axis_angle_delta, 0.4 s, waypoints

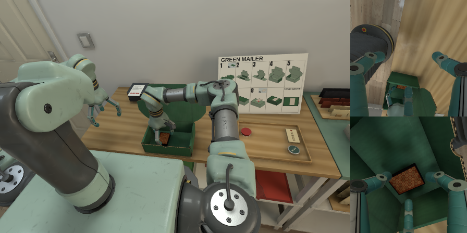R 465 59 845, 1 0 -100, -50 87 -1, 73, tips 0 -45 146, 38 22 146, -39 22 147. L 439 294 990, 0 0 -100, 70 71 0, 100, tips 0 58 147, 50 -29 146, -50 -29 146. Base. Camera -69 -185 1506, 70 21 -69, 19 -98 -11

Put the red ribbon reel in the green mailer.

right position: 0.0 -6.7 7.3; rotation: 0.20 0.90 0.40 0.3; gripper: 7.3; thumb: 0.0 0.1 0.0; index: 0.0 0.0 0.0; middle: 0.1 0.0 0.0
left position: 0.0 0.0 0.0; rotation: 0.28 0.96 0.06 0.2; gripper: 10.1; thumb: 0.0 0.0 -0.1; index: 0.0 0.0 0.0; middle: 0.0 0.0 0.0
base: 0.0 0.0 0.0
